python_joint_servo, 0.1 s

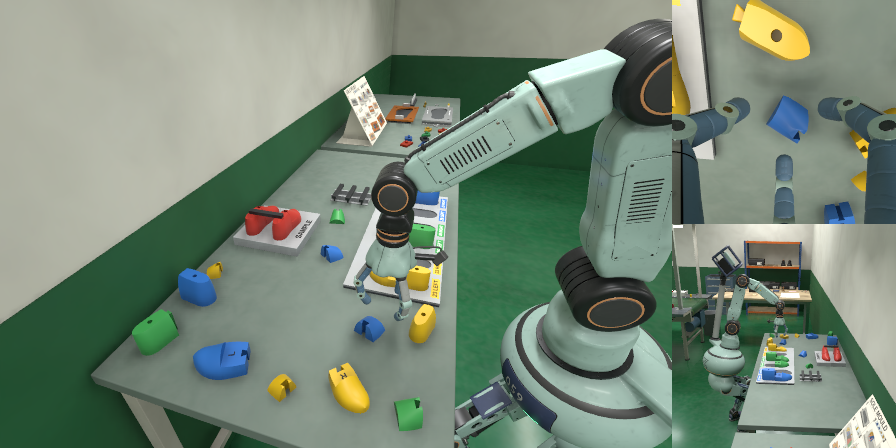R joints 29 -3 121 9 52 -67, 307 -160 91, -1 3 -100, 84 55 1, 68, tips 0 -42 147, 36 21 146, -36 21 146. Torso joints 120. Base. Camera 560 293 598, -25 -81 -54, -95 31 -1
arm.servo_j([0.509, -0.047, 2.116, 0.156, 0.914, -1.175])
arm.gripper.move(0.068)
arm.move_thumb(0.000, -0.042, 0.147)
arm.move_index(0.036, 0.021, 0.146)
arm.move_middle(-0.036, 0.021, 0.146)
torso.move(0.120)
base.move(0.000, 0.000, 0.000)

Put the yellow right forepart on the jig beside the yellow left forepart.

arm.servo_j([0.394, 0.025, 2.019, 0.163, 0.932, -1.473])
arm.gripper.move(0.073)
arm.move_thumb(0.000, -0.045, 0.147)
arm.move_index(0.038, 0.022, 0.146)
arm.move_middle(-0.038, 0.022, 0.146)
